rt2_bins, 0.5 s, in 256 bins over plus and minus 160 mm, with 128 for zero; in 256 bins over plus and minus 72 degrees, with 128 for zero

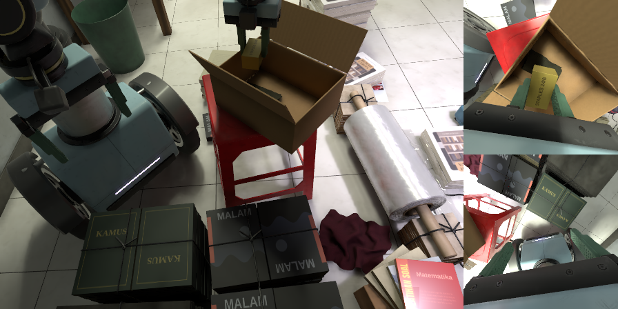R 381 -41 652, 0 0 -100, 0 -100 0, 110. L 373 352 568, 0 -1 -100, 89 46 -1, 39. Camera 767 -70 979, -46 35 -82, 72 69 -11

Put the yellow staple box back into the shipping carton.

0 128 128 128 128 128 128 0 137 129 59 128 128 129 186
